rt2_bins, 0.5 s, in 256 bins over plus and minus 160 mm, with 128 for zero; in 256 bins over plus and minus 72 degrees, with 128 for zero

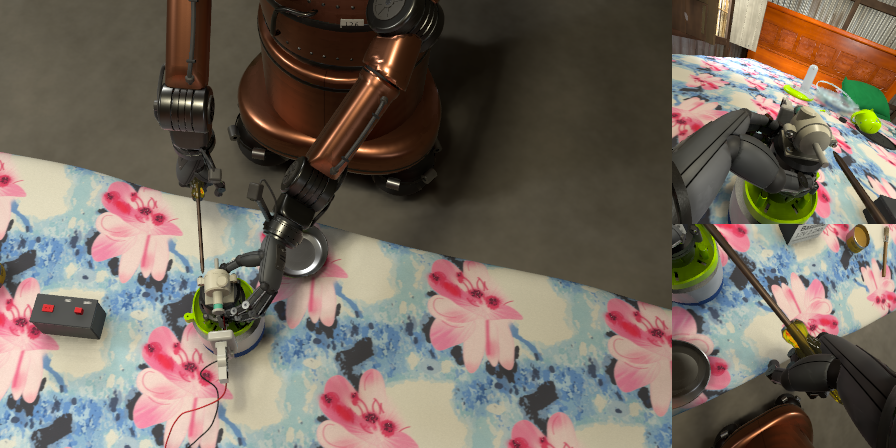R 587 -76 128, -22 53 -82, 29 -76 -58, 0, tips 26 44 97, 17 33 55, 5 33 55, -8 28 50. L 773 -6 138, 55 -76 -34, -81 -59 0, 56, tips 11 -3 104, 17 -72 105, 3 -72 106, -10 -77 102. Camera 1172 264 1273, -44 -11 -89, -25 97 1

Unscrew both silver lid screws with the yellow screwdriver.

0 124 142 147 181 147 133 255 128 128 128 128 128 128 128 128 128 128 128 128 128 128 128 128 128 128 126 129 129 129 128 128 128 128 128 128 128 128 128
